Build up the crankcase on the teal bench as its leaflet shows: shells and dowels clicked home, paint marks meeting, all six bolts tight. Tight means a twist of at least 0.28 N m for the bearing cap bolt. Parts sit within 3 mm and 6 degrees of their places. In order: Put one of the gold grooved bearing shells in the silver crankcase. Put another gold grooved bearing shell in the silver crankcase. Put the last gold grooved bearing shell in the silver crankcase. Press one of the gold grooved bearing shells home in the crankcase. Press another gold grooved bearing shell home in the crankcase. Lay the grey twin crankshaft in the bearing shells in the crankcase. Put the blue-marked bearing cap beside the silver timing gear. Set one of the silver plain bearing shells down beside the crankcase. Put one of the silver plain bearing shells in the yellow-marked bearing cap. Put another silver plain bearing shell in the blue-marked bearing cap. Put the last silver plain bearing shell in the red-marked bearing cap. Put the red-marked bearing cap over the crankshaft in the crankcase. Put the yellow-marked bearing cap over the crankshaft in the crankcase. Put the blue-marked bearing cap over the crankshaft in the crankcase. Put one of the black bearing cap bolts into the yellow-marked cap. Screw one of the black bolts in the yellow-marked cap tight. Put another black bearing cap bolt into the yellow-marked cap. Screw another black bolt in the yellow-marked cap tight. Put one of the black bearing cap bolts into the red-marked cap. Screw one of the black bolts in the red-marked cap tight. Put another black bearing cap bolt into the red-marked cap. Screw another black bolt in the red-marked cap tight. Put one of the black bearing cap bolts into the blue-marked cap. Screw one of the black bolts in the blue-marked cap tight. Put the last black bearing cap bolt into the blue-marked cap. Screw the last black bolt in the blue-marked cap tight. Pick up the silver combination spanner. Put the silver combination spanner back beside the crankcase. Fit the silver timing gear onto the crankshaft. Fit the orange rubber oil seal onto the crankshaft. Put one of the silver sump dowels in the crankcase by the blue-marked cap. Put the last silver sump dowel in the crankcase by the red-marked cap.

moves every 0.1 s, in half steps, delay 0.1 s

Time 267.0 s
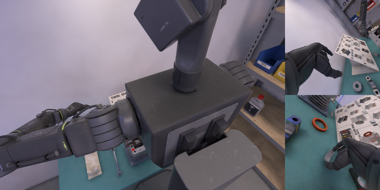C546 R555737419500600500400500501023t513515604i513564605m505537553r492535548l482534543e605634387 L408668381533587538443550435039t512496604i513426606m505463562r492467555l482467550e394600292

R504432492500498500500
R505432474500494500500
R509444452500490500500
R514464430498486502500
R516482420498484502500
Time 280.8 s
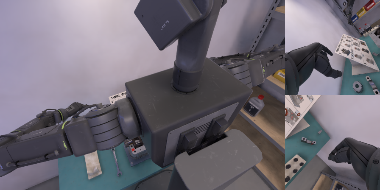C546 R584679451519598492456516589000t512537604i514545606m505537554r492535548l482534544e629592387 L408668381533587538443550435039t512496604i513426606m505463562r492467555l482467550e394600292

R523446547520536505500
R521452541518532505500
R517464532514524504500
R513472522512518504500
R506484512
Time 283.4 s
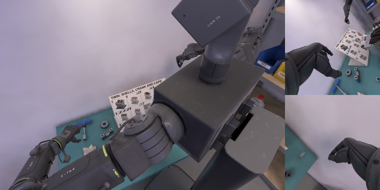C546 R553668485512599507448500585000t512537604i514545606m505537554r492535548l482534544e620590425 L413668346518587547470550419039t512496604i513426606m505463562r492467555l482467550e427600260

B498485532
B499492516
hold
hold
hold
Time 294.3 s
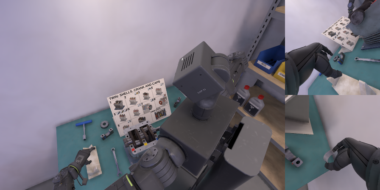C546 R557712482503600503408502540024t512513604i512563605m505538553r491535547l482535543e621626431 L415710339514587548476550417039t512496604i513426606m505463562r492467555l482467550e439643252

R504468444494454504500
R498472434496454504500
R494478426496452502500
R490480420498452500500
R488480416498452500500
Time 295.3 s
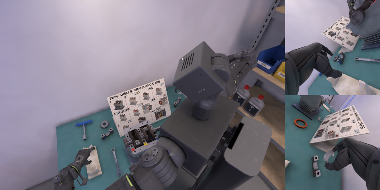C546 R555703455500600501402501479024t512513604i512563605m505538553r491535547l482535543e627620425 L415711339514587548476550417039t512496604i513426606m505463562r492467555l482467550e439643252

R447482410498462500500
R427482414498470500500
R414482419498478500500
R406482423500484500500
R404482425500486502500
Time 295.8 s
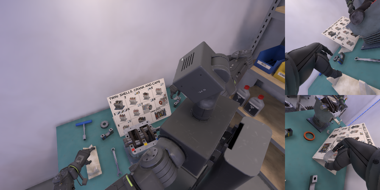C546 R541699436501600500411501454024t512513604i512563605m505538553r491535547l482535543e624622428 L415711339514587548476550417039t512496604i513426606m505463562r492467555l482467550e439643252

R404482425500486502500
R404480425500486502500
R404482427500488502500
R402482433502488502500e411554547
R400484439502490504500
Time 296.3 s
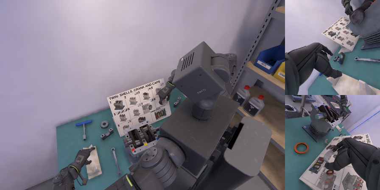C546 R521696420501600500416501446024t512513604i512563605m505538553r491535547l482535543e612632437 L415711339514587548476550417039t512496604i513426606m505463562r492467555l482467550e439643252

R396482445504492506500
R392482449506494506500
R391482451508494508500
R389482453508494508500
R389482453508494508500
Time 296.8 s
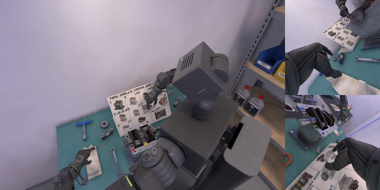C546 R499693410498600504419500441024t512513604i512563605m505538553r491535547l482535543e590643445 L415711339514587548476550417039t512496604i513426606m505463562r492467555l482467550e440643252

R389482453508494508500e372524504
R389484455508494508500
R389488455508494508500
R387494457510494508500
R389502461510494510500
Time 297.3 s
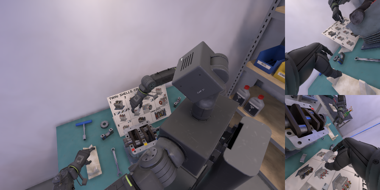C546 R477690401494599509422501438024t512513604i512563605m505538553r491535547l482535543e564648446 L415711339514587548476550417039t512496604i513426606m505463562r492467555l482467550e440643252

R389514465512496512500
R391522467512496514500
R391526469512496514500
R393528471514496514500e407510451
R393530471514496514500
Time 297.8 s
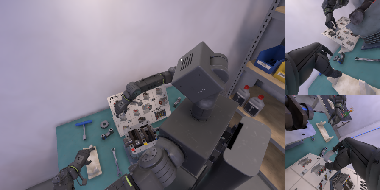C546 R451693393486598517424500435024t512513604i512563605m505538553r491535547l482535543e541652438 L415711339514587548476550417039t512496604i513426606m505463562r492467555l482467550e440643252

R395536473514496514500
R399548475512496514500
R415566480512496512500
R438588488510496510500
R460600495508498508500
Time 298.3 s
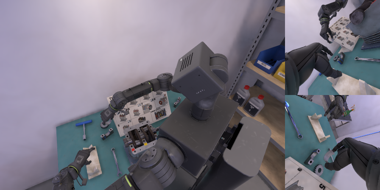C546 R430703388478594525426501433024t512513604i512563605m505538553r491535547l482535543e524655426 L415711338514587548476550417039t512496604i513426606m505463562r492467555l482467550e440643252

R474600499506498508500
R484586500
R490566500504498506500
R496546502
R500526502
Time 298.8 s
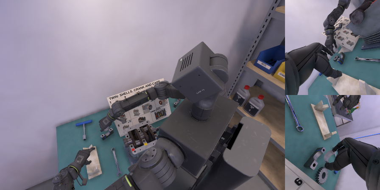C546 R424720387474592528427500432024t512514604i512563605m505538553r491535547l482535543e520662416 L415711339514587548476550417039t512496604i513426606m505463562r492467555l482467550e440643252

hold
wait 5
R504498502
hold
hold
hold
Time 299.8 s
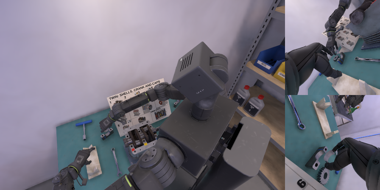C546 R424723388474592529427500432024t512514604i512563605m505538553r491535547l482535543e520664415 L415711339514587548476550417039t512496604i513426606m505463562r492467555l482467550e440643252

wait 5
R502502500
R502506500498500498500
R500512498496500496500
R500518496494500494500
R500522496492500494500
R500524498
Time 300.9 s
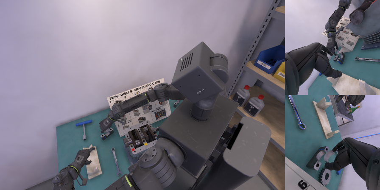C546 R423725388475593527427500432024t512514604i512563605m505538553r491535547l482535543e519664413 L415711339514587548476550417039t512496604i513426606m505463562r492467555l482467550e440643252

R502522498496500498500
R502518498
R504514500
R504510500
hold
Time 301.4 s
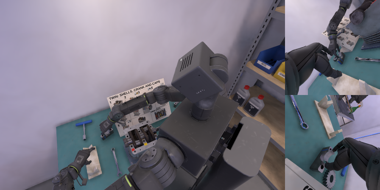C546 R423729387477594524427500432024t512514604i512563605m505538553r491535547l482535543e518666410 L415711339514587548476550417039t512496604i513426606m505463562r492467555l482467550e440643252

hold
R502498500
hold
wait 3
R504498500t500506499i501494499
Rt501500500i500499500
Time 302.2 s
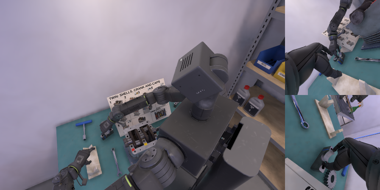C546 R423730387477594524427500432024t512513604i512563605m505538553r491535547l482535543e518666410 L415711339514587548476550417039t512496604i513426606m505463562r492467555l482467550e440643252

Rt500499500i500501500
Rt500499500i500502500
Rt500498500i500502500
Rt500497500i500502500
Rt500497500i500503500
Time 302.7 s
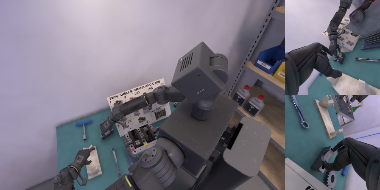C546 R423730387477594524427500432028t513511604i513566605m505538553r491535547l482535543e518666410 L415711339514587548476550417039t512496604i513426606m505463562r492467555l482467550e440643252

hold
Rt500499500i500502500m500499504r500499503l500499502
Rt500501500m500500505l500499504
Rt500501500i500501500m500500505r501498504
Rm500500505r500499505
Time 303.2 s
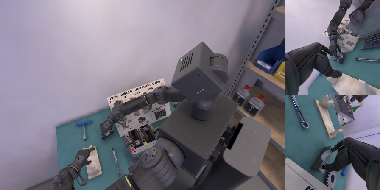C546 R423730387477594524427500432031t513509604i512569605m505537557r491534550l482534546e518666410 L415711339514587548476550417039t512496604i513426606m505463562r492467555l482467550e440643252

Rm500499504l500500501
Rr500501503l500499503
Rm500500502r500500501l501499502
Rr500500501l501500502
hold
Rl500500501
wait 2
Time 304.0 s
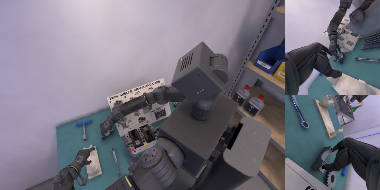C546 R423730387477594524427500432031t513509604i512569605m505537563r492533555l482533550e518666410 L415711339514587548476550417039t512496604i513426606m505463562r492467555l482467550e440643252

hold
R504496500
R504494498
R504492498502500502500
R506492498e498492506
R506494498504500504500
R506494498
hold
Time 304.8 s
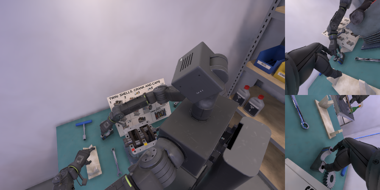C546 R423729387476594525427500432031t513509604i512569605m505537563r492533555l482533550e518665411 L415711339514587548476550417039t512496604i513426606m505463562r492467555l482467550e440643252

hold
hold
R502498500t500503500i500497500
Rt500505500i500495500
Rt500505500i500495500
Rt500504500i500495500
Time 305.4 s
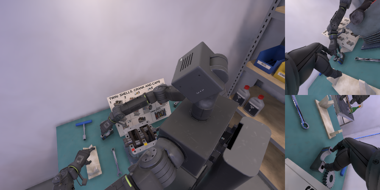C546 R424729387476593526427500432029t513511604i512568605m505537563r492533555l482533550e518665412 L415711339514587548476550417039t512496604i513426606m505463562r492467555l482467550e440643252

Rt500504500i500496500
Rt500504500i500497500
Ri500496500m500500499
Rt500507499i501492499m500500498r500501498l500500498
Rt500501500i500499500m499500500r500501500l501500500
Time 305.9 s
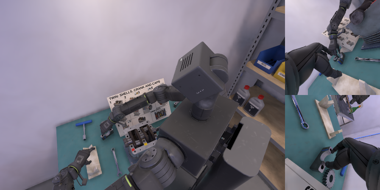C546 R423729387476593526427500432019t513517604i513561605m505537563r492533555l482533550e518665412 L415711339514587548476550417039t512496604i513426606m505463562r492467555l482467550e440643252

Ri500502500m500500501l500500501
Rr500500501l500500501
hold
hold
R504500500
R504502500
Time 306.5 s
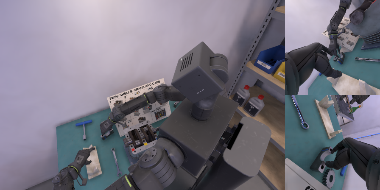C546 R423729387476593526427500432017t513519604i513560605m506537562r492534555l482533550e518665412 L415711339514587548476550417039t512496604i513426606m505463562r492467555l482467550e440643252

R504504500
R504504500
R502504500
R502504500
R502504500
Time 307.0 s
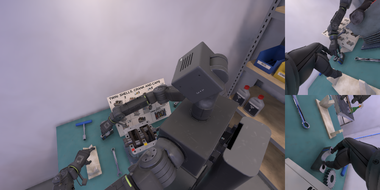C546 R423730387476593526427500432017t513519604i513560605m506537562r492534555l482533550e518666411 L415711339514587548476550417039t512496604i513426606m505463562r492467555l482467550e440643252

R504504500
R504504500
R502498500
Ri500501500
hold
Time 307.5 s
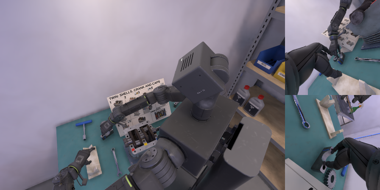C546 R423730387476593526427500432017t512519604i513560605m506537562r492534555l482533550e518666411 L415711338514587548476550417039t512496604i513426606m505463562r492467555l482467550e440643252

hold
R504498500
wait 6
Rt501499500
R504498500t500504500i500497500
Rt500505500i500496500
R504496500i500496500
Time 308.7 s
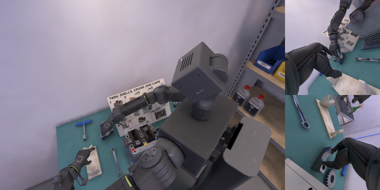C546 R423730387476593526427500432016t513520604i513560605m506537562r492534555l482533550e518666411 L415711339514587548476550417039t512496604i513426606m505463562r492467555l482467550e440643252

R504494500502500502500t500501500i500498500
R504494500t501506499i501494499m500500499r500500499l500500499
R506494500t501507498i501492498m500500497r500500497l501500498
R506496502502500502500
Rm500500497l501500498
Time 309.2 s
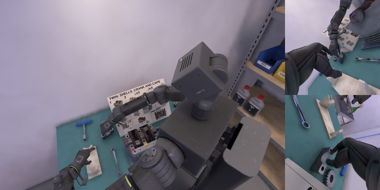C546 R424730387475593527427500432008t513526603i513555605m506537560r492534554l482533549e519666411 L415711338514587548476550417039t512496604i513426606m505463562r492467555l482467550e440643252

R504498500500500500500m500500497r500500498l500500498
Rr500500498l500500498
Rm500500497r500500498l500500498
Rt500502500i500497500r500500498
Rm500500498r500500498l500501498
Rt500503500m500501498r500501498
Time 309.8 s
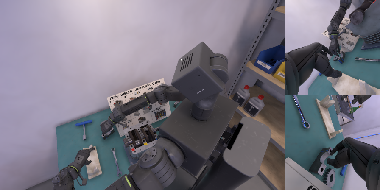C546 R424730387475593527427500432004t514528603i514552604m506537556r492534550l482533546e519666412 L415711339514587548476550417039t512496604i513426606m505463562r492467555l482467550e440643252

Ri500498500
Rt499499502i500501502m499499508r500500506l500499506
Rt499500502i500500502l500499506
Rt499501501i500498501
R502500500t499504500i500494500m500501502
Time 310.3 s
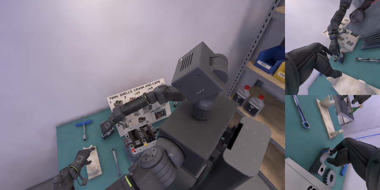C546 R424730387475593527427500432001t513529605i514551606m505536562r492534554l482533549e519666412 L415711339514587548476550417039t512496604i513426606m505463562r492467555l482467550e440643252

R502504498502500502500t500505500i501494500
R502506498502500504500i501494499
R504508498502500504500t500505500
R504508498504500504500t500503499i500495498
R504510498504500504500t501508497i501491497m500500497r500500498l500500498
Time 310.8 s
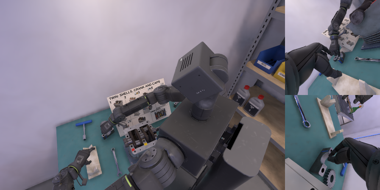C546 R424731387474592528427500432000t513534605i514544606m505537562r492534555l482533550e519666411 L415711339514587548476550417039t512496604i513426606m505463562r492467555l482467550e440643252

R504510498l501500498
R504510498502500504500r500500498l501500498
R504508500502500504500m500500497r500500498l501500498
R504508500r500500498l500500498
R504508500502500502500m500500497r500500498l500500498
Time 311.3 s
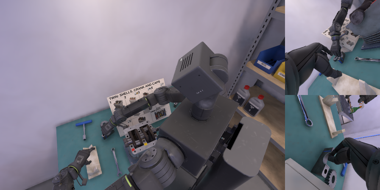C546 R424733387471591530427500432000t512534604i514543605m505537558r492534552l483533547e519668410 L415711339514587548476550417039t512496604i513426606m505463562r492467555l482467550e440643252

R502510500m500500497r500500498l500500498
R502510500r500500498
R502510500m500500498r500501498l500501499
R502512500l500501499
R502514500
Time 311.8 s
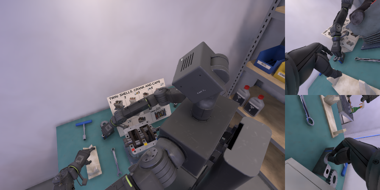C546 R424734387471591531427499432000t512533605i514541605m505537555r492535549l482533545e519669409 L415710339514587548476550417039t512496604i513426606m505463562r492467555l482467550e440643252

R502498500r499501499l500501499
Ri501495498
hold
hold
hold
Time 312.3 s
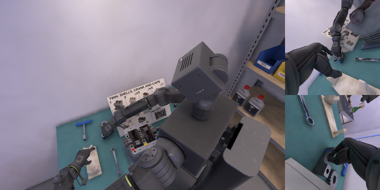C546 R423735387471591531427500432000t512532605i515540605m505537554r491536548l482535544e519669409 L415711339514587548476550417039t512496604i513426606m505463562r492467555l482467550e439643252

hold
R504498498
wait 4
R504482500498500498500
R504462502496500496500
R502436504494500494500
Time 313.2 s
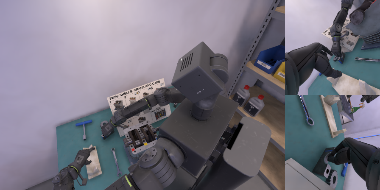C546 R424734386471591530427500432000t512533605i515541605m505537554r491536548l482535544e519668410 L415711339514587548476550417039t512496604i513426606m505463562r492467555l482467550e440643252

R504416504494500494500
R508404502494500494500
R518400503494498492500
R536408505492496490500
R554416510490492488500
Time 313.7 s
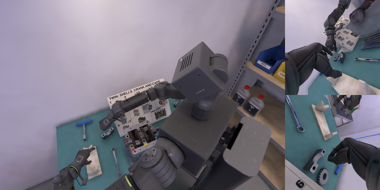C546 R425718387475593527427500432000t512533605i514541605m505537554r491536548l482535544e520662417 L415711339514587548476550417039t512496604i513426606m505463562r492467555l482467550e440643252

R570430514488490488500e542466561
R583440518486488486500
R591458521486486486500
R595474523488486484500
R597484525488486484500
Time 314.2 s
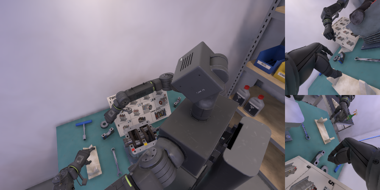C546 R438704389481597518432500427000t512533605i514541605m505537554r491536548l482535544e529656429 L415711339514587548476550417039t512496604i513426606m505463562r492467555l482467550e440643252

R599488525488484484500
R599490523488484484500
R601492523490484486500
R599504521490486486500
R597518521490486486500
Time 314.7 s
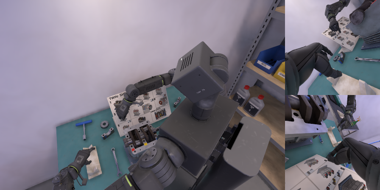C546 R458701394489599509440500420000t512533605i514541605m505537554r491536548l482535544e543654438 L415711339514587548476550417039t512496604i513426606m505463562r492467555l482467550e440643252

R591538517492488488500
R582556516494490490500e560512510
R570572508496492494500
R558578498498494496500
R542578491
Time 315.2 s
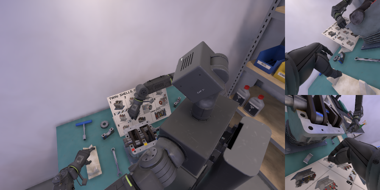C546 R474708397495600503446500416000t512533605i514541605m505537554r491536548l482535544e557656441 L415711339514587548476550417039t512496604i513426606m505463562r492467555l482467550e440643252

R530572485500498498500
R520558487
R512542490
R508524494
hold
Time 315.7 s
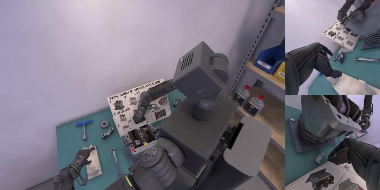C546 R482723395497600502448500414000t512533605i514541605m505537554r491536548l482535544e561662439 L415711339514587548476550417039t512496604i513426606m505463562r492467555l482467550e439643252

hold
hold
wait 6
R502502498t501506498i501496498
R502508498t501493500i499509501m500500503r500499502l501499502
R502514496498498500500t500478501i498525502m500500505r500499503l501499505
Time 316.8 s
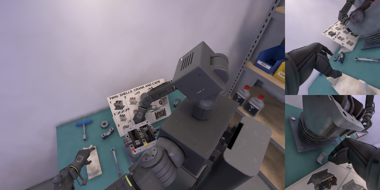C546 R482725395497600502448500414000t512533605i514541605m505537554r491536548l482535544e561663439 L415711339514587548476550417039t512496604i513426606m505463562r492467555l482467550e439643252

R502518494t500472500i498528500m500500505r500499506l500499503
R502520494i499523499m500500504
R502522494500498500500m500500502r500499504l500500501
R502522494m500500503r500500502
R502522496500498498500l500500501
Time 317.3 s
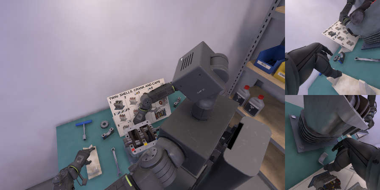C546 R482729394497600502449500414035t512506605i513572605m505537560r491534555l482533548e560665438 L415711339514587548476550417039t512496604i513426606m505463562r492467555l482467550e439643252

R502522496l500500501
R502522498l500500501
R504524500l500500501
R504524500
R504522500
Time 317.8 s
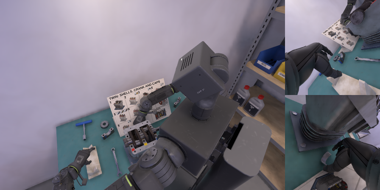C546 R482733393498600501450500413038t512505604i513574605m505537563r491534556l482533549e559667436 L415711339514587548476550417039t512496604i513426606m505463562r492467555l482467550e439643252

R502518500
R502512500
R502508500
R502504500
hold
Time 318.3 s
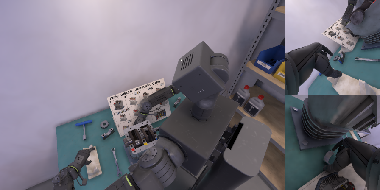C546 R482737393498600501450500413038t512505604i513574605m505537563r491534556l482533549e559669435 L415711339514587548476550417039t512496604i513426606m505463562r492467555l482467550e439643252

hold
hold
Rt500506500i500494500
Rt500511500i500488500
Rt500512500i500488500
Rt500501500i500498500
